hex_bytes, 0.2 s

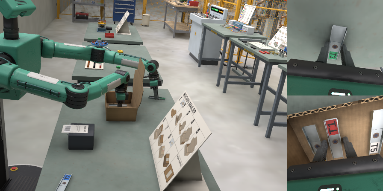R -76 744 1630, 0 100 0, -14 0 99, 40. L 148 746 1911, 22 97 -3, 14 -1 99, 29. Base. Camera 760, 3 36 93, 100 -8 0

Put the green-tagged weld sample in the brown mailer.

7FB80280280680B80C99F800800800800800800D67800800800
